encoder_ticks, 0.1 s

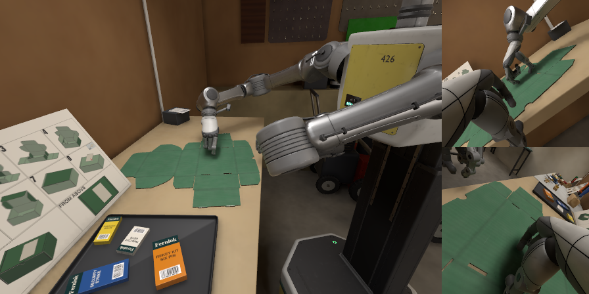R joints 32 65 -39 92 -76 64 117, 542 -285 858, 1 1 -100, 18 98 1, 31, tips 14 18 123, 16 83 124, 7 47 81, -11 43 71. L joints 75 5 -114 129 -2 -110 121, 364 -160 876, 39 -19 -90, -82 38 -44, 15, tips 16 -29 123, 18 -73 123, 6 -47 80, -11 -43 72. Torso joints 704. Camera 636 527 1263, -14 -89 -43, -98 17 -4
2416,2788,1605,3090,1182,2778,3375,31,14,18,123,16,83,124,7,47,81,-11,43,71,2898,2105,751,3512,2024,795,3425,15,16,-29,123,18,-73,123,6,-47,80,-11,-43,72,704

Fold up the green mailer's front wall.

2407,2790,1601,3098,1179,2779,3369,33,14,18,123,17,85,126,7,47,81,-11,43,71,2905,2109,711,3532,1980,784,3437,15,16,-28,123,18,-73,123,6,-47,81,-11,-43,72,704
